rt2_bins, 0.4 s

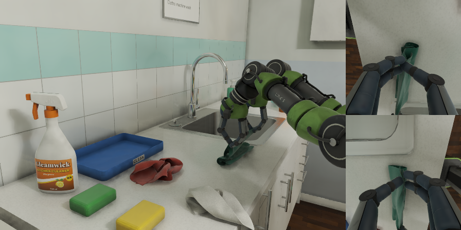R 574 -340 82, 1 0 -100, -100 -8 -1, 0, tips 0 -8 142, 12 8 144, -12 8 144. L 584 -144 78, 0 0 -100, 100 -2 0, 0, tips 0 4 142, 12 -5 144, -12 -7 145. Base. Camera 285 687 381, 52 -82 -24, -84 -54 1

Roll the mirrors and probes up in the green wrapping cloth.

0 108 129 102 128 128 128 255 128 128 128 128 128 128 128 128 128 110 128 104 128 128 128 255 128 128 128 128 128 128 128 128 128 128 128 128
